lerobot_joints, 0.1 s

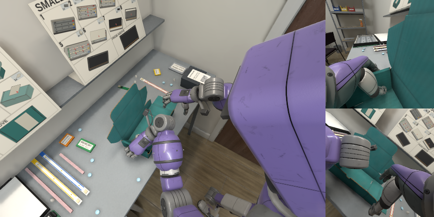R joints 45 37 -14 133 36 -91 21, 468 -178 986, 14 1 -99, 94 30 14, 84, tips 15 -3 125, 21 96 126, 4 96 125, -12 97 122. L joints 57 -8 -42 80 -36 -116 132, 547 53 880, 52 8 -85, 12 -99 -2, 26, tips 17 -26 124, 21 -67 125, 4 -68 125, -12 -69 122. Torso joints 448. Base. Camera 253 192 1620, 34 -44 -83, -79 -62 0
{"right_j1.pos": 44.8, "right_j2.pos": 37.1, "right_j3.pos": -13.9, "right_j4.pos": 133.1, "right_j5.pos": 35.6, "right_j6.pos": -91.1, "right_j7.pos": 20.8, "right_grip.pos": 88, "right_thumb_x.pos": 14.9, "right_thumb_y.pos": -2.8, "right_thumb_z.pos": 124.7, "right_index_x.pos": 20.8, "right_index_y.pos": 96.2, "right_index_z.pos": 125.9, "right_middle_x.pos": 3.8, "right_middle_y.pos": 96.2, "right_middle_z.pos": 125.4, "right_ring_x.pos": -12.1, "right_ring_y.pos": 96.8, "right_ring_z.pos": 122.1, "left_j1.pos": 56.5, "left_j2.pos": -8.5, "left_j3.pos": -41.6, "left_j4.pos": 79.9, "left_j5.pos": -35.8, "left_j6.pos": -115.6, "left_j7.pos": 131.6, "left_grip.pos": 27, "left_thumb_x.pos": 16.8, "left_thumb_y.pos": -26.0, "left_thumb_z.pos": 123.8, "left_index_x.pos": 20.9, "left_index_y.pos": -66.8, "left_index_z.pos": 125.1, "left_middle_x.pos": 4.1, "left_middle_y.pos": -67.5, "left_middle_z.pos": 124.9, "left_ring_x.pos": -12.4, "left_ring_y.pos": -68.9, "left_ring_z.pos": 121.5, "t1.pos": 448.0, "forward.pos": 0.0, "left.pos": 0.0, "turn_left.pos": 0.0}

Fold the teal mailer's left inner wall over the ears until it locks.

{"right_j1.pos": 44.8, "right_j2.pos": 37.1, "right_j3.pos": -13.9, "right_j4.pos": 133.0, "right_j5.pos": 35.7, "right_j6.pos": -91.1, "right_j7.pos": 20.7, "right_grip.pos": 87, "right_thumb_x.pos": 15.0, "right_thumb_y.pos": -2.7, "right_thumb_z.pos": 124.8, "right_index_x.pos": 20.7, "right_index_y.pos": 95.6, "right_index_z.pos": 125.8, "right_middle_x.pos": 3.8, "right_middle_y.pos": 96.4, "right_middle_z.pos": 125.4, "right_ring_x.pos": -12.1, "right_ring_y.pos": 97.0, "right_ring_z.pos": 122.1, "left_j1.pos": 56.0, "left_j2.pos": -7.9, "left_j3.pos": -41.7, "left_j4.pos": 80.0, "left_j5.pos": -35.9, "left_j6.pos": -114.8, "left_j7.pos": 132.1, "left_grip.pos": 7, "left_thumb_x.pos": 15.7, "left_thumb_y.pos": -33.6, "left_thumb_z.pos": 122.3, "left_index_x.pos": 20.9, "left_index_y.pos": -61.6, "left_index_z.pos": 124.1, "left_middle_x.pos": 4.1, "left_middle_y.pos": -64.0, "left_middle_z.pos": 124.3, "left_ring_x.pos": -12.4, "left_ring_y.pos": -68.0, "left_ring_z.pos": 121.5, "t1.pos": 448.0, "forward.pos": 0.1, "left.pos": -0.2, "turn_left.pos": 0.0}
